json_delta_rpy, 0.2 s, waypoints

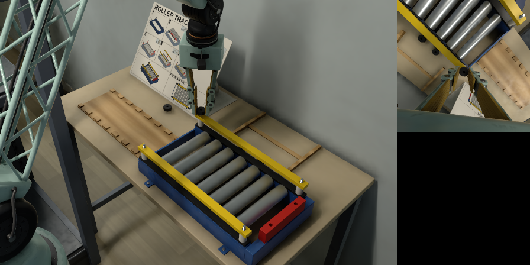R 723 116 143, 0 1 -100, -61 79 0, 29. Camera -42 -694 990, 52 55 -65, 73 -68 0

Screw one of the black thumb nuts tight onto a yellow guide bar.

{"arm": {"position": {"x": -0.1, "y": -0.5, "z": -2.2}, "rotation": {"roll": -0.3, "pitch": 0.1, "yaw": -10.8}, "grip": 0.22}}
